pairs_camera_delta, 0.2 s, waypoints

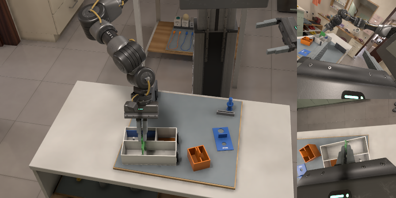R -21 129 1236, 2 96 26, -100 -1 9, 5. L 410 -216 1292, -98 18 0, -16 -85 50, 110. Camera 1918, -6 -72 -69

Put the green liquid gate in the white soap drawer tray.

R: position x=+0 y=+5 z=+4 rotation rx=-0.1 ry=+0.2 rz=-0.1 grip=-5 | L: position x=+0 y=+0 z=+0 rotation rx=+0.0 ry=-0.1 rz=-0.1
